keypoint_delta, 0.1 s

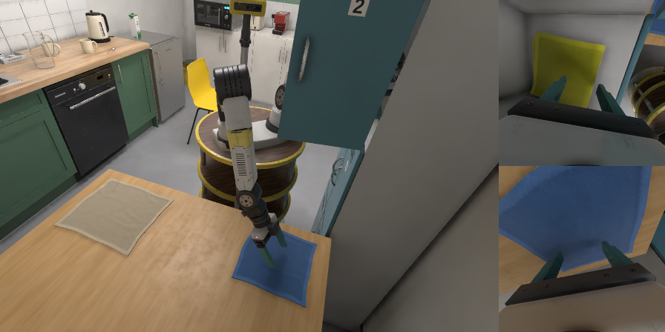R 167 832 545, 46 85 -27, 51 0 86, 89. L 529 397 804, 38 91 -16, -84 41 35, 70. Camera 873, 5 62 78, 100 -8 0

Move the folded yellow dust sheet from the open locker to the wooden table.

R499511500 L501519494501500501502500503
